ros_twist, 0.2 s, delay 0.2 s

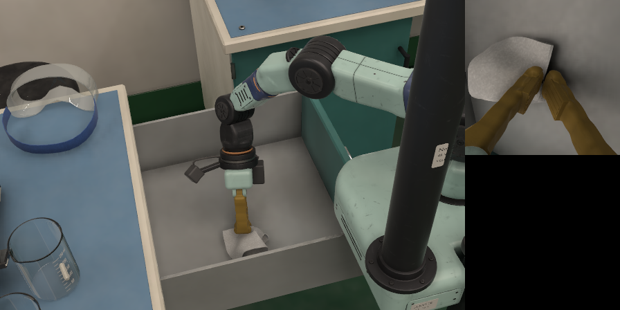R 223 293 22, -43 10 -90, 87 -22 -44, 2. Camera -449 408 889, 70 -11 -71, -23 -97 -7

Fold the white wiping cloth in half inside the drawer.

twist: {linear: {x: 0.000, y: 0.001, z: 0.026}, angular: {x: 0.00, y: 0.00, z: 0.00}}
gripper: {position: 0.005}
